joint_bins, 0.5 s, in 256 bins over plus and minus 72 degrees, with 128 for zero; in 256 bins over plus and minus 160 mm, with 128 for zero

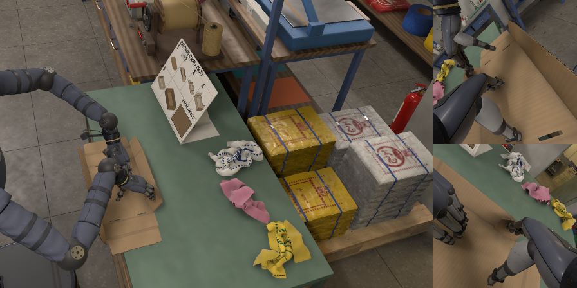R joints 44 29 -59 104 26 -85 57, 537 -100 898, -9 0 -100, 100 2 -9, 96, tips 15 -13 123, 21 107 124, 4 106 125, -12 107 122, -28 105 102. L joints 60 36 -83 88 92 -47 -45, 503 58 855, 2 -3 -100, -8 100 -3, 96, tips 15 12 122, 21 -106 124, 4 -107 125, -13 -107 122, -28 -104 102. Torso joints 751. Base. Camera 313 -1116 2270, 33 62 -72, 93 -36 11

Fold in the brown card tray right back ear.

128 130 129 131 129 127 128 255 128 128 128 128 127 128 128 128 128 128 128 128 128 128 128 128 128 128 128 128 128 128 236 128 128 128 128 128 128 129 129 128 128 128 128 128 128 128 128 128 128 128
